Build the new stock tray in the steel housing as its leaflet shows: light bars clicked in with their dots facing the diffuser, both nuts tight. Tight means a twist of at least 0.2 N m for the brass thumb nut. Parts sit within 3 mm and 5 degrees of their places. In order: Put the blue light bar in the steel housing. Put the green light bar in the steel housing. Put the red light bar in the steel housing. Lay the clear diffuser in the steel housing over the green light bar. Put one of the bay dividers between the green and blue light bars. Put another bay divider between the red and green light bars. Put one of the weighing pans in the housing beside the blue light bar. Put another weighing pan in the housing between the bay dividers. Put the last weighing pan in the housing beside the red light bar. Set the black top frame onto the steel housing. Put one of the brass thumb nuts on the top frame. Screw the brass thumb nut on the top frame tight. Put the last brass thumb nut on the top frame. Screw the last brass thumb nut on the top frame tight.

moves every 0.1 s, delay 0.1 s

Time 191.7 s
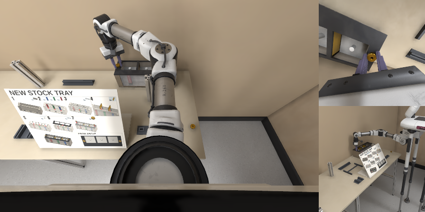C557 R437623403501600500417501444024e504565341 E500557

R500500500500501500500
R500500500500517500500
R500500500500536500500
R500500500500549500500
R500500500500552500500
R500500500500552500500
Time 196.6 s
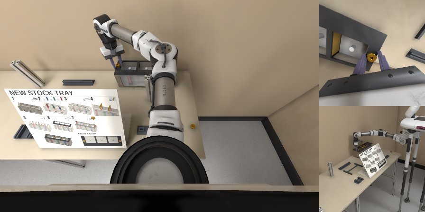C557 R437623403500600500417500444033e504565341 E500557

hold
hold
R500500500500501500500
R500500500500516500500
R500500500500536500500
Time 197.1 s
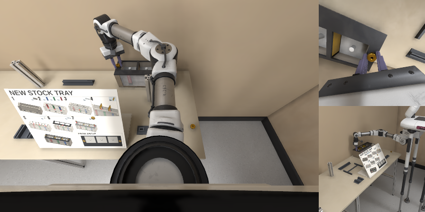C557 R437623403500600500416500446024e504565341 E500557

R500500500500549500500
R500500500500552500500
R500500500500552500500
R500501500500552500500
R500501500500552500500
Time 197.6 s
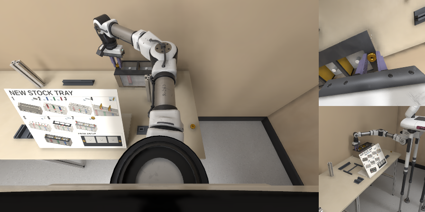C557 R437623403500600500402500519024e504564341 E500557

R500501500500552500500
R500501500500552500500
R500500500500552500500
R500500500500553500500
R500501500500553500500
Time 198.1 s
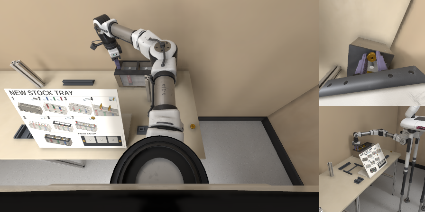C557 R438623403500600500463500593024e504563341 E500557

R500501500500552500500
R500501500500552500500
R500500500500552500500
R500500500500551500500
R500500500500536500500
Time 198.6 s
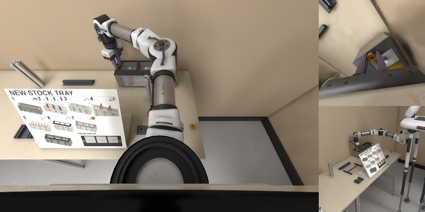C557 R438623402500600500552500585024e504561341 E500557

R500500500500516500500
hold
hold
R500500500500500500514
R500500500500500500509
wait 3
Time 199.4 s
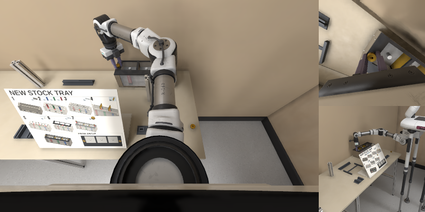C557 R438623402500600500570500571028e504561341 E500557

hold
R500500500500492500500
R500500500500474500500
R500500500500457500500
R500501500500449500500
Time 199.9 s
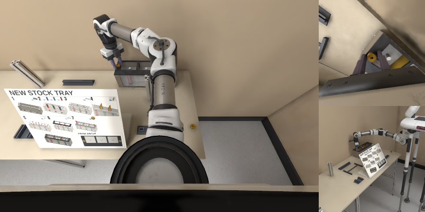C557 R438623402500600500559500581033e504561341 E500557

R500501500500448500500
R500500500500448500500
R500500500500448500500
R500500500500447500500
R500500500500447500500
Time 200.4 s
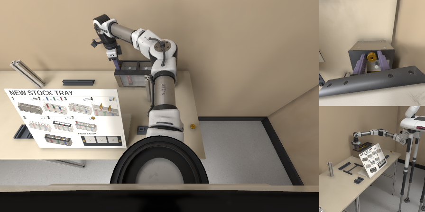C557 R438623403500600500472500596033e504563341 E500557

R500500500500448500500
R500500500500448500500
R500500500500448500500
R500500500500448500500
R500500500500448500500
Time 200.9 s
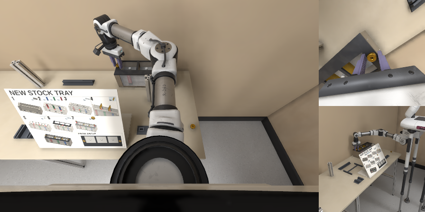C557 R438623403500600500407500536033e504564341 E500557

R500500500500448500500
R500500500500448500500
R500500500500455500500
R500500500500474499500
hold
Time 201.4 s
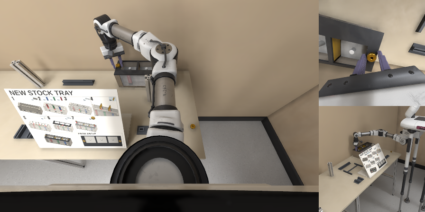C557 R437623403500600500413500450033e504565341 E500557

R500500500
R500500500500500500467
hold
R500500500
hold
hold
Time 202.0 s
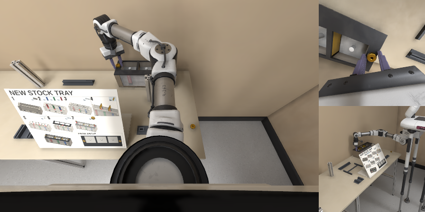C557 R437623403501600500418501443028e504565341 E500557

hold
R500500500500508500500
R500500500500527500500
R500500500500544500500
R500500500500551500500
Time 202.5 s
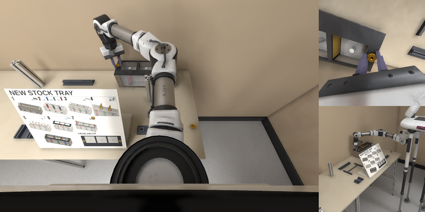C557 R437623403501600500413501450024e504565341 E500557

R500500500500552500500
R500500500500552500500
R500500500500552500500
R500500500500552500500
R500500500500552500500
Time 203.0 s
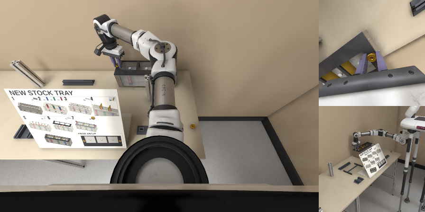C557 R438623403500600499407501536024e504564341 E500557

R500500500500552500500
R500500500500553500500
R500501500500553500500
R500501500500552500500
R500501500500552500500
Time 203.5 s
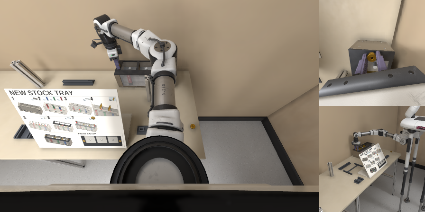C557 R438623403499600499481501598024e504563341 E500557

R500501500500552500500
R500501500500552499500
R500501500500545499500
R500501500500526500500
R500501500500509500500
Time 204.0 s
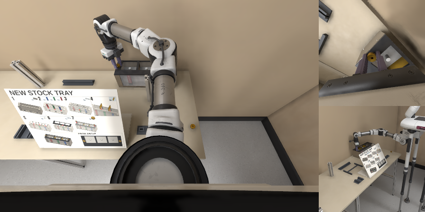C557 R438623402499600500564500577024e503561341 E500557

hold
hold
R500501500500500500515
R500501500500500500509
hold
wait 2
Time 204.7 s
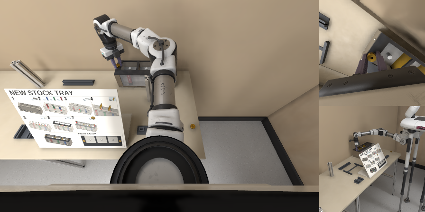C557 R438623402499600500571501571030e504561341 E500557

hold
R500501500500492500500
R500501500500473500500
R500501500500456500500
R500501500500448500500
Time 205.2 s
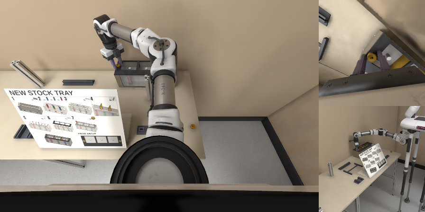C557 R438623402499600500559500581033e504561341 E500557

R500501500500447500500
R500501500500448500500
R500501500500448500500
R500501500500448500500
R500501501500447500500
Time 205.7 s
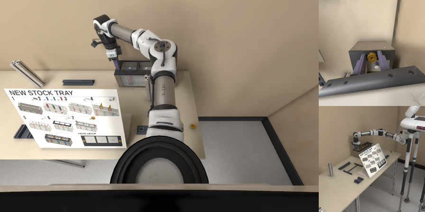C557 R438623403500600499472500596033e504563341 E500557

R500501501500447500500
R500501501500448500500
R500501500500448500500
R500501500500448500500
R500501500500448500500
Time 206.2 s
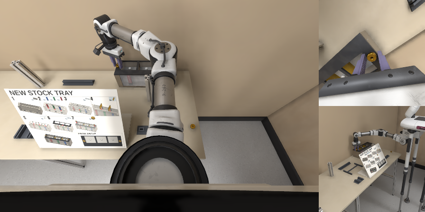C557 R438623403500600499407500536033e504564341 E500557

R500501500500448500500
R500501500500447500500
R500501501500455500500
R500501501500474500500
hold
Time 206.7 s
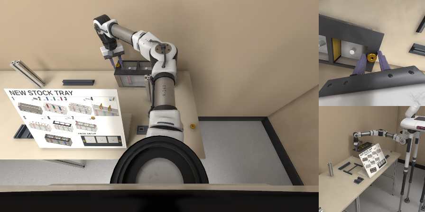C557 R437623403501600500410500456033e504565341 E500557

hold
R499501500500500500467
hold
hold
R500501500
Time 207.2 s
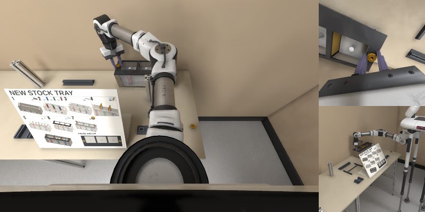C557 R437623403501600500418500443025e504565341 E500557

hold
hold
R500501500500508500500
R500501500500527500500
R500501500500544500500
R500501500500552500500
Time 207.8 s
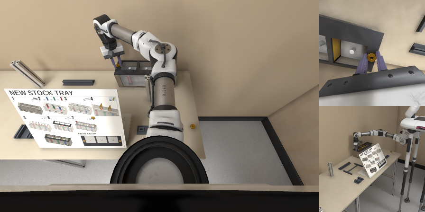C557 R437623403501600500407500464024e504565341 E500557

R500501500500552500500
R500501500500552500500
R500501500500552500500
R500501500500552500500
R500501500500552500500
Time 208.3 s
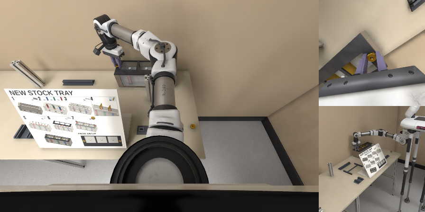C557 R438623403500600499415500552024e504564341 E500557

R500501500500553500500
R500501500500553500500
R499501500500552500500
R499501500500552500500
R499501500500552500500
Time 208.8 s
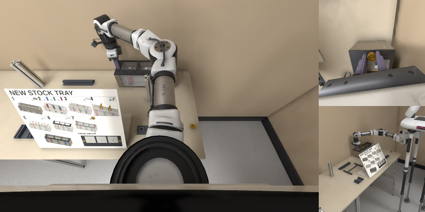C557 R438623403500600500490500600024e504562341 E500557

R499501500500552500500
R499501500500552500500
R499501500500545500500
R500501500500526500500
R500501500500510500500
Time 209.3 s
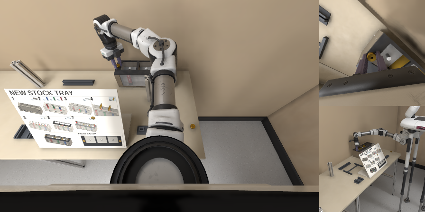C557 R438623402499600500564500577024e504561341 E500557

R500500500500496500500
R500500500500495500500
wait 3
R500500500500499500514
R500500500500499500509
hold
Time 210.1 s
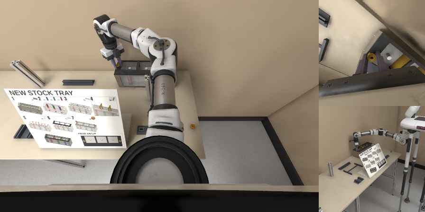C557 R438623402499600500567500574024e504561341 E500557

hold
hold
hold
R500500500500492500500
R500500500500471500500
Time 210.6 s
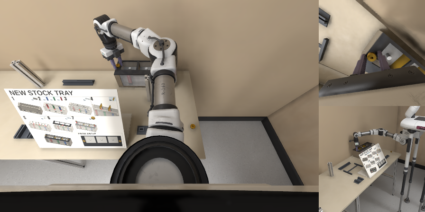C557 R438623402499600500566500575033e504561341 E500557

R500500500500453500500
R500501500500445500500
R500501500500444500500
R500500500500443500500
R500500500500451500500
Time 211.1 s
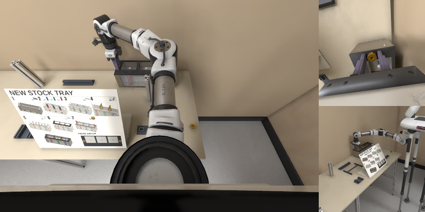C557 R438623403499600500488500599033e504562341 E500557

R500500500500472500500
hold
R500500501500499500500
R500500501500500500467
hold
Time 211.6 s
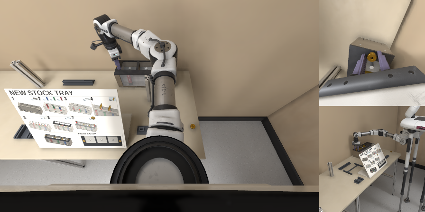C557 R438623403500600499454500589033e504563341 E500557

hold
hold
hold
R500500500
R500500500500503500500
R500500500500510500500
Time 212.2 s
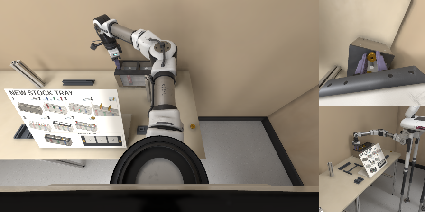C557 R438623403500600499455500589024e504563341 E500557

R500500500500516500500
R500500500500519500500
R500500500500520500500
R500500500500521500500
R500500500500521500500
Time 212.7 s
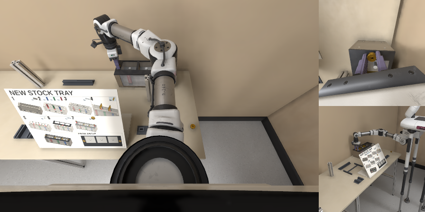C557 R438623403500600499478500597024e504563341 E500557

R501500500500521500500
R501500500500518500500
hold
R500500500500504500500
hold
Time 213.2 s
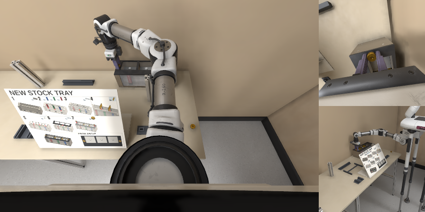C557 R438623403499600500506500600024e504562341 E500557

hold
R500500500500501500516
hold
hold
hold
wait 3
